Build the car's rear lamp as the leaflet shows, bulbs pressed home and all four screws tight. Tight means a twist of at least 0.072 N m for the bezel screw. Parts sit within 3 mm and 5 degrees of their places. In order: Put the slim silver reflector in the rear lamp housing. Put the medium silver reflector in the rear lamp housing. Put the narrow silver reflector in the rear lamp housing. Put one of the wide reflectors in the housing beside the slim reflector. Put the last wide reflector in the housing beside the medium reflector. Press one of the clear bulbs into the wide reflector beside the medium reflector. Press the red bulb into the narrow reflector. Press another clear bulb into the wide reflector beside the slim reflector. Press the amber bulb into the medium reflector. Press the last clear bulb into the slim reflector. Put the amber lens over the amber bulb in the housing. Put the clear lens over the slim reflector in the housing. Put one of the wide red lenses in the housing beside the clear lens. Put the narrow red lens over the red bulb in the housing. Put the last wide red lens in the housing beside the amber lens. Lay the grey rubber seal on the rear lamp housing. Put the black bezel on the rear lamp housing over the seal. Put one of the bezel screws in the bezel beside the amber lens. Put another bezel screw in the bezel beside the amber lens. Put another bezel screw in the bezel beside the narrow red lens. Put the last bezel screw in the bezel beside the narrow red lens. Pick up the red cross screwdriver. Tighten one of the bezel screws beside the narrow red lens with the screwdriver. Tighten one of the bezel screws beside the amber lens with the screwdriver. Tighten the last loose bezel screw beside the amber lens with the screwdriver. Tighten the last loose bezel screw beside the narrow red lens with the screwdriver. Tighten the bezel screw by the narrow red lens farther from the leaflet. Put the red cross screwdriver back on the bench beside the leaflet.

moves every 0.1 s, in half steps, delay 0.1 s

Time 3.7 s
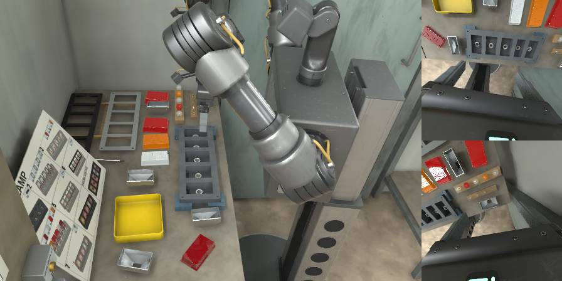C542 R504687587500600500508500600110e562592592 L514679471500600500507500600110e506585412

hold
R500496500 L500498500
R500490500e500490500 L500490500e500490500
R500482498e500482500 L500480500e500480500
R500472498e498472500 L500472498e498472500
R502464500e500464500 L502466498e498464500
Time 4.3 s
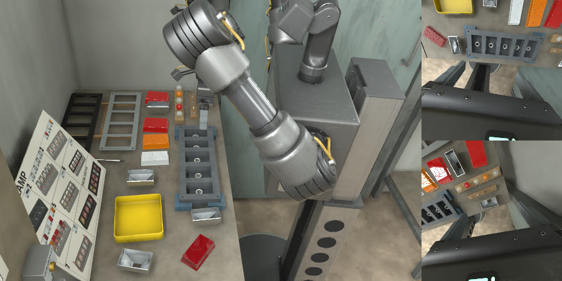C542 R504685587500600500508500600110e562590592 L514676472500600500507500600110e506583412

R500456500e502456500 L502456500e500458500
R500450500e502454498 L500450500e504454497
R500448500e504454497 L500448500e506454497
R500452498e502456498 L500454498e502456498
R502458498e500458500 L500460498e500460500
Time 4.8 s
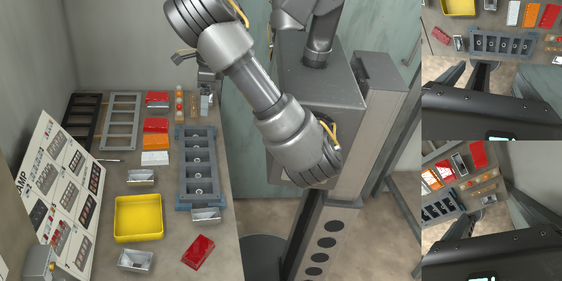C542 R504672587500600500508500600110e562578591 L514663471500600500507500600110e507572411

R500460500e500458500 L500460500e500458500
R500460500e500460500 L500458500e500458500
R500460500e500460500 L500460500e500460500
R500460500e500460500 L500460500e498460500
R500460500e500460500 L500460500e500460500
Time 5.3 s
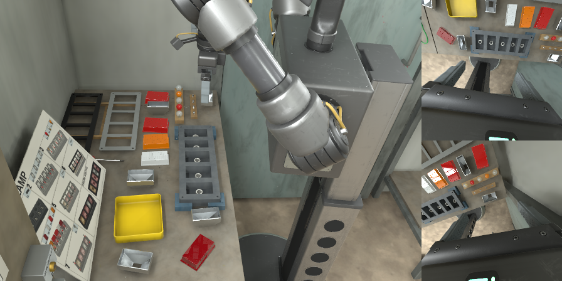C542 R504661587500600500508500600110e562567591 L514652471500600500507500600110e507561411

R500458500e500460500 L500458500e500458500
R500460500e500460502 L500460500e500460500
R500458500e500460500 L502460500e500460500
R502460500e500458500 L502460500e500460500
R502458498e500458500 L500458498e500458500
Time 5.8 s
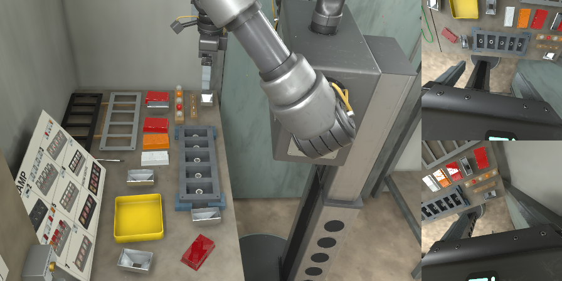C542 R504650587500600500508500600110e562556591 L514641471500600500507500600110e507550411

R500460498e498458500 L500460498e498458500
R500458500e498458500 L500458500e500458500
R500458500e500458500 L500458500e500458500
R500456500e502458500 L500456500e502456500
R500458500e500458500 L500458500e500458500
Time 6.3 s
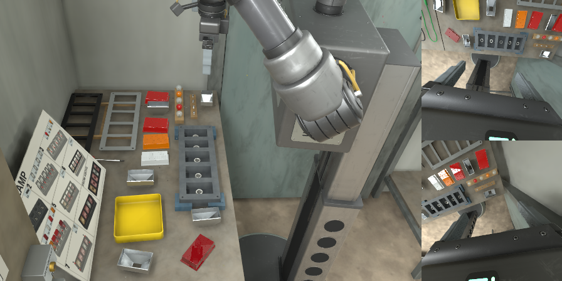C542 R504639587500600500508500600110e562545591 L514630471500600500507500600110e507538411

R500458500e500458500 L500458500e498460500
R500458498e500458500 L500458498e500458500
R500458498e500458500 L500458498e500458500
R500458500e500458500 L500458500e500458500
R502462500e500460502 L502462500e498460502
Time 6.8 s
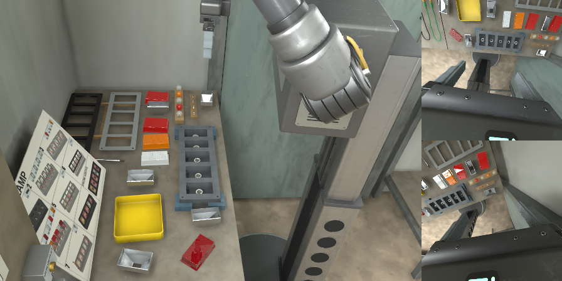C542 R504627587500600500508500600110e562534591 L514619471500600500507500600110e507527411

R500468500e497462505 L502468500e494462503
R500478500e497472505 L500478500e494472503
R500488500e498486502 L498488500e498486502
hold
hold
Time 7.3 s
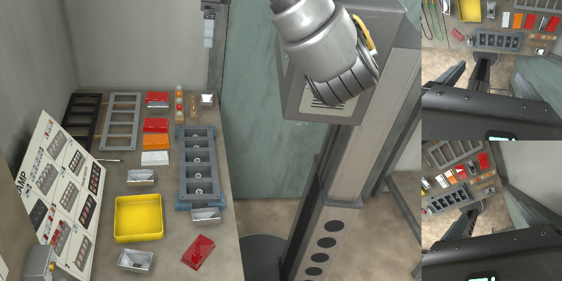C542 R504621587500600500508500600110e562525592 L514613471500600500507500600110e506519412

R500496498
L502498498
hold
B499500502
B497500511
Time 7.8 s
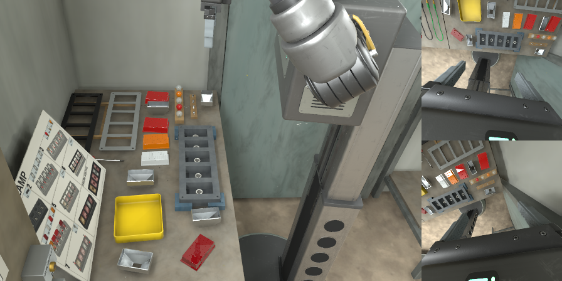C542 R504621587500600500508500600110e562525592 L514613471500600500507500600110e506519412

B494500525
R499498496 B490500539
L501498494 B486499551
B484499561
B483499568
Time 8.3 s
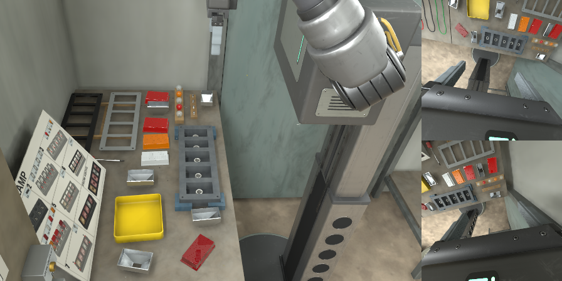C542 R492621574500600500494500600110e551525587 L517613461500600500494500600110e516519402

R500498498 B481499572
B480499573
B482499570
B484499564
B485499556
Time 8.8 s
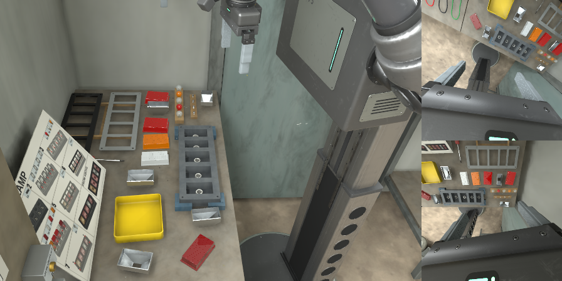C542 R474621544500600500468500595110e528525572 L529612441500600500468500595110e542519385

R500500500 B488499544
B491500533
R501502504 B495500518
B498500509
R499500504 L497500503 B500500515
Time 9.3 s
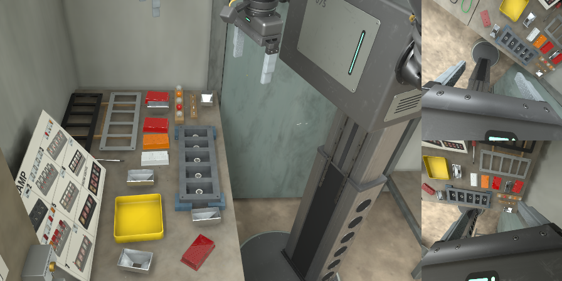C542 R469621528500600500456500590110e516525561 L537612433500600500456500590110e560519378

R497500501 B501500531
B500500548
R500498489 B500500560
L504500491 B500500564
B500500563
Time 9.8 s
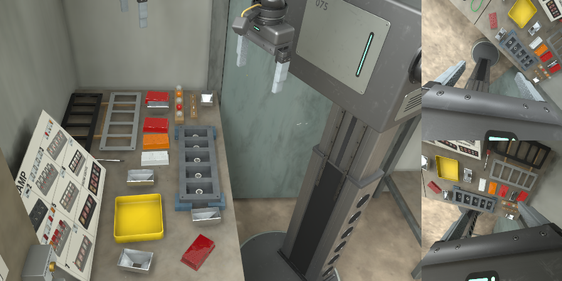C542 R459621505500600500442500582110e504525548 L541612422500600500442500582110e571519372

B500500556
B500500544
B500500527
B500500510
R501500506
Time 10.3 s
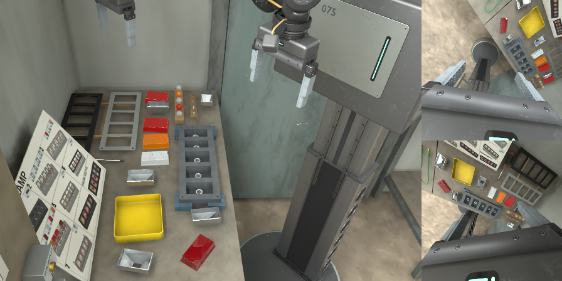C542 R454621479500600500430500571110e489525527 L548612411500600500430500571110e588519366

hold
hold
L500500500
hold
hold
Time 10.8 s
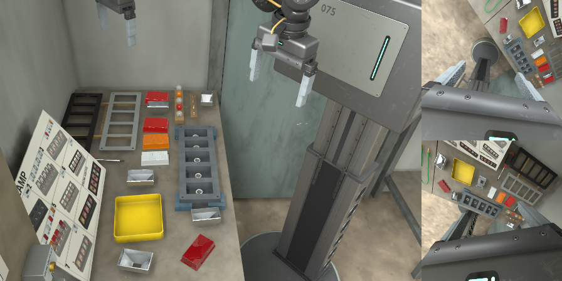C542 R454621480500600500430500572110e489525527 L548612411500600500430500571110e588519366

hold
hold
E496501
E476504
E448509
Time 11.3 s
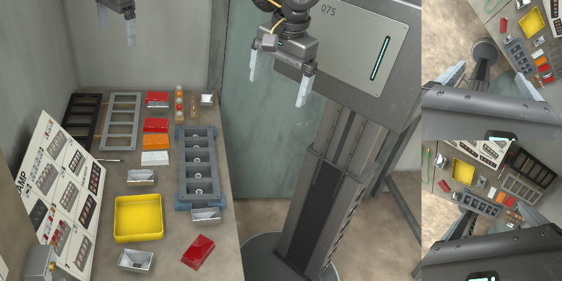C542 R454621480500600500430500572110e489525527 L548612411500600500430500571110e588519366

E423513
E417514
E434512
hold
hold
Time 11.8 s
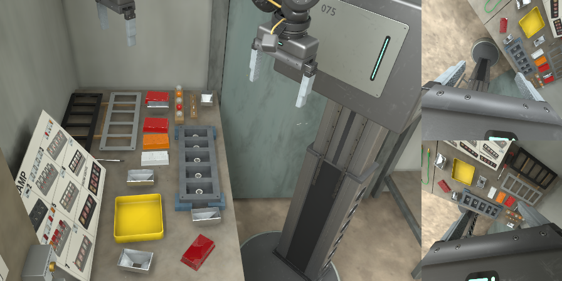C542 R454621480500600500430500572110e489525527 L548612411500600500430500571110e588519366

hold
hold
hold
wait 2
R502510509500502500500
R503524518500504500495
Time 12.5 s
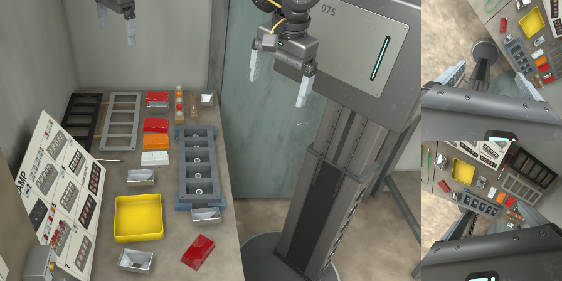C542 R454621480500600500430500572110e489525527 L548612411500600500430500571110e588519366

R505544531500508500500
R505560545500512500490
R510572557500514500500
R514580565500516500495
R516586567500516500500
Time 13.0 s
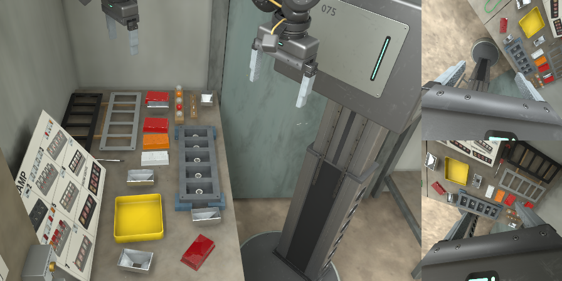C542 R456636491500600500438500578095e486537539 L548612411500600500430500571110e588519366

R515588569500518500495
R513584569502518501500e501558552
R511582568502516501495e504550543
R513586569500516500500e506546537
R513588569499518502495
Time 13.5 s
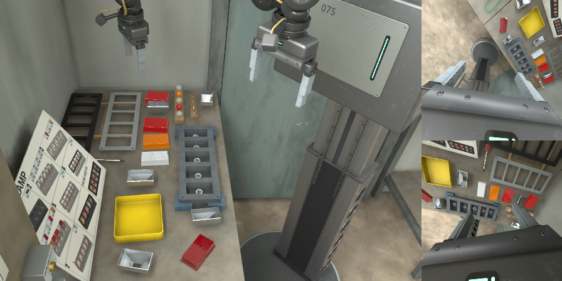C542 R459657508501600500449500586085e486551550 L548612411500600500430500571110e588519366

R511586568501518502500
R511586568502518501495
R511586568500516500500
R512586566500516500495
R512584564502516501500
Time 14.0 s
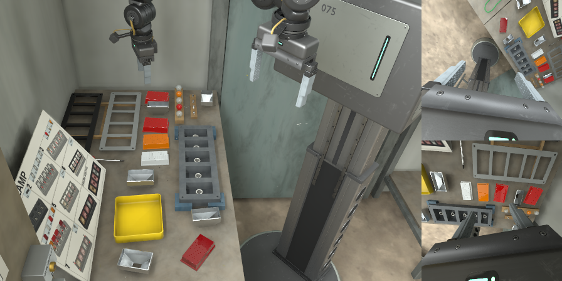C542 R463681527500600500464501593075e487563557 L548612411500600500430500571110e588519366

R514584565500518500495
R514584567499518502500
R514586567499518502495
R513586569502516501500
R513586569502516501496
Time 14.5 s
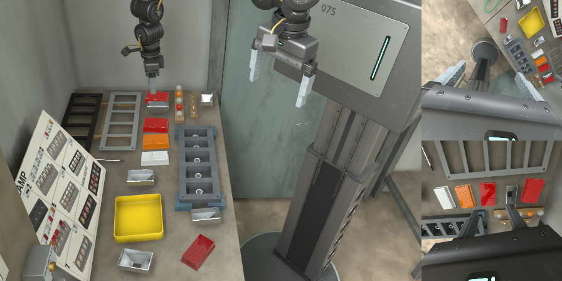C542 R466705544500600499480501598060e485577559 L548612411500600500430500571110e588519366

R508578563499516502500
R507564552499514502500
R505546539502510501500
R505530524502506501500
R502518513
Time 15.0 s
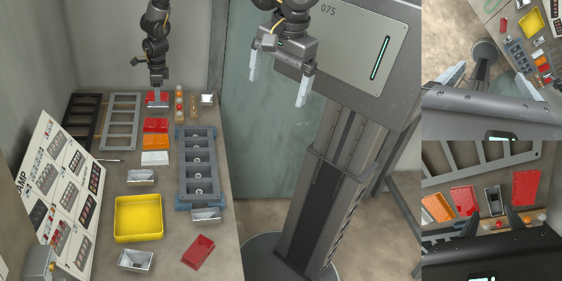C542 R469724560500600500493500600056e485593560 L548612412500600500430500571110e588519366

R502508507500502500503
R501504502
hold
R500500500500500500496
hold
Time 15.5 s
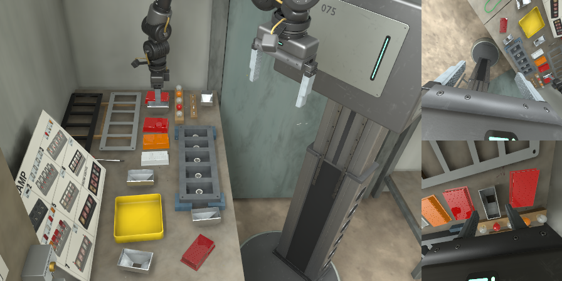C542 R469727562500600500494500600059e486596560 L548612411500600500430500571110e588519366

hold
R500498500500500500506
hold
hold
hold
R499510498
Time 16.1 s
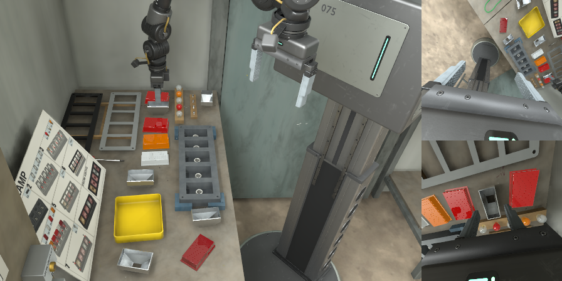C542 R469726562500600500494500600055e486596560 L548612411500600500430500571110e588519366

R499520498
R499530496501500502500
R497534495
R497530495
R499522498
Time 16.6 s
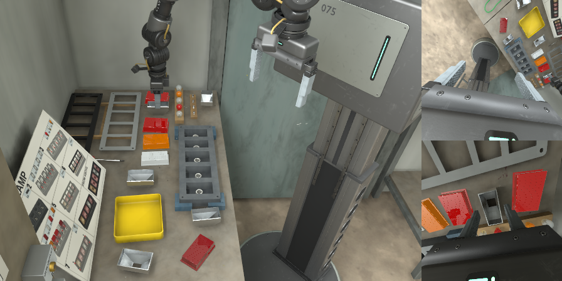C542 R469733561499600500494500600055e486602560 L548612411500600500430500571110e588519366

R501514498
R501508498
hold
hold
R501500498500500500477
hold
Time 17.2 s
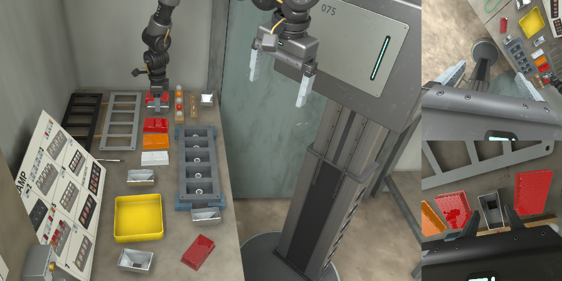C542 R468736561499600500494500600055e487606559 L548612411500600500430500571110e588519366

hold
hold
hold
R500500500500500500493
R500500500500500500504
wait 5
R500486500
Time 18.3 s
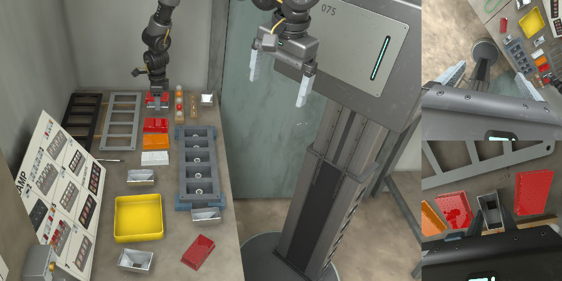C542 R468736561499600500494500600037e487606559 L548612411500600500430500571110e588519366

R500468500
R500452500
R503444497
R510446488
R516456480
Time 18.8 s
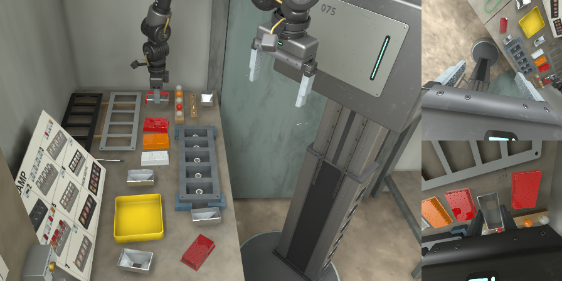C542 R469726560499600501494499600037e486596560 L548612411500600500430500571110e588519366

R524474468
R534490456
R545500440
R555502427
R564502417
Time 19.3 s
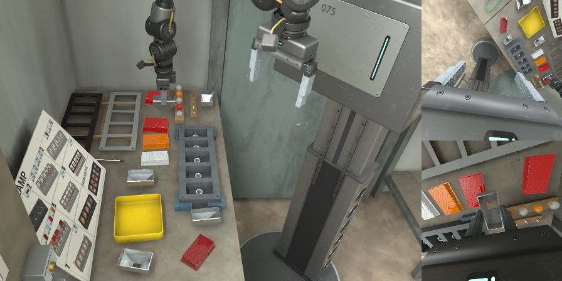C542 R477721548499600500494499600037e485590560 L548612411500600500430500571110e588519366

R567502414498498499500
R568502412
R566502409
R565502409
R564502410501500498500
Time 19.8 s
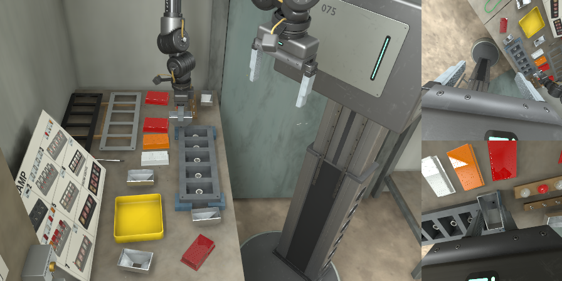C542 R495722524499600500494500600037e485597559 L548612411500600500430500571110e588519366

R556500425
R549500433
R537502453
R527502466
R516500482
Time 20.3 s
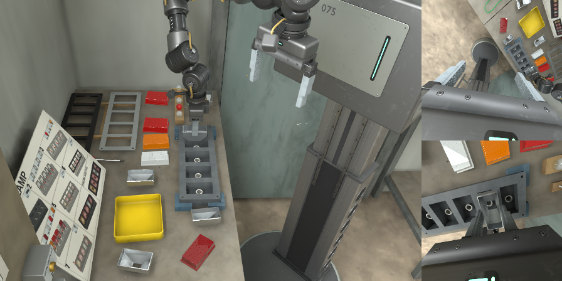C542 R507722507500600500494500600037e486613555 L548612411500600500430500571110e588519366

R509498490
hold
R502500499
hold
R500500500
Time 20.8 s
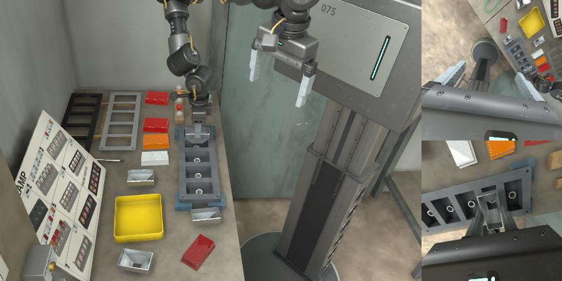C542 R509722505500600500493500600037e486616554 L548612411500600500430500571110e588519366

hold
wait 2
R500512500
R499524502
R499536502
R500544500
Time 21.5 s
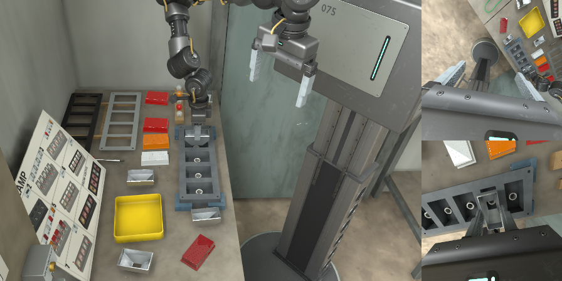C542 R509726505500600500494500600037e486618554 L548612411500600500430500571110e588519366

R500540500499502502500
R499530502
R499520502
R499514502
hold
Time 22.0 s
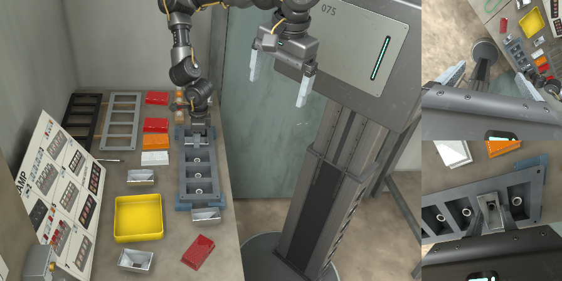C542 R509734505500600500494500600037e489624553 L548612411500600500430500571110e588519366

hold
R500502500500500500514
R500502500500500500510
R500500500
hold
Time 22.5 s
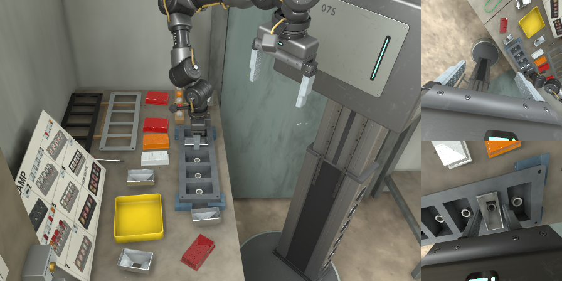C542 R508735505500600500494500600047e489624553 L548612411500600500430500571110e588519366

R500498500
R502488501
R501476502
R501466511500500500505
R502464521500500500506
R504476537
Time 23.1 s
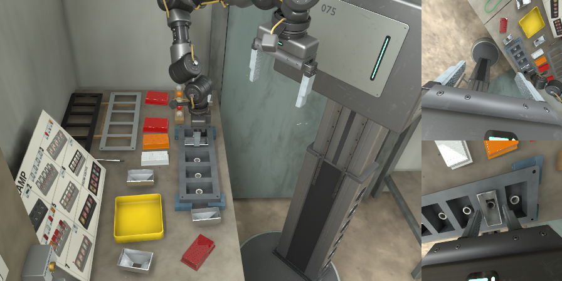C542 R509730506500600500494500600047e488620554 L548612411500600500430500571110e588519366

R506490550500502500506
R509496567
R511496583500502500509
R511498597500502500500
R511498603500502500507
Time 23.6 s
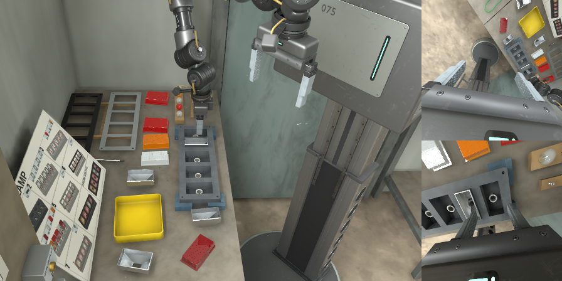C542 R511727522500600500495500600069e488608560 L548612411500600500430500571110e588519366

R511500603500502500500
R512502601500502500508
R510500601500504500500
R509498603500504500508
R510500601
